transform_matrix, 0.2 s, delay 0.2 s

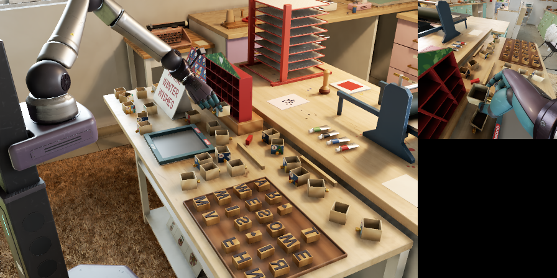R 617 -88 130, 51 -14 -85, -26 -96 0, 25, tips 15 19 124, 15 73 125, 6 45 63, -10 42 56, -22 41 51. Base. Camera -339 -1151 788, 57 66 -49, 75 -66 -3
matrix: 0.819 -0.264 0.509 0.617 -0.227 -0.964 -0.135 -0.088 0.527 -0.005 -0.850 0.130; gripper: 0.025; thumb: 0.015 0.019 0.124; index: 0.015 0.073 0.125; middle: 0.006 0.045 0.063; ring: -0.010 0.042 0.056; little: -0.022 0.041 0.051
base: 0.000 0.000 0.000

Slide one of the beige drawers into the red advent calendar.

matrix: 0.814 -0.287 0.505 0.645 -0.247 -0.958 -0.147 -0.096 0.526 -0.005 -0.850 0.131; gripper: 0.009; thumb: 0.015 0.033 0.122; index: 0.016 0.058 0.122; ring: -0.011 0.043 0.056; little: -0.021 0.041 0.051
